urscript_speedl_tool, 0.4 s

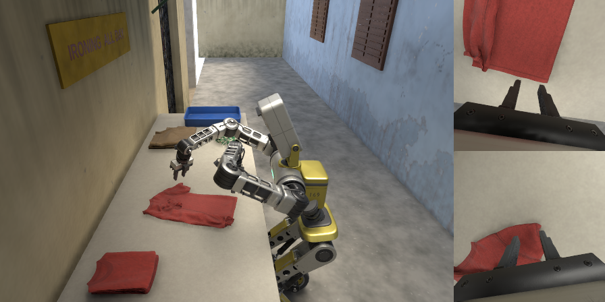R -254 844 1382, -23 94 25, 73 0 69, 41. L 29 836 1251, -2 99 -12, 17 12 98, 36. Base. Camera 923, 0 45 89, 100 1 0

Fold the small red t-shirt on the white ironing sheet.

speedl(in_tool([-0.003, 0.038, 0.079, -0.03, 0.00, 0.08]), a=5) # right
rq_move(161) # right
speedl(in_tool([0.002, 0.098, 0.086, 0.12, 0.00, 0.04]), a=5) # left
rq_move(190) # left
set_base([0.000, 0.000, 0.000])
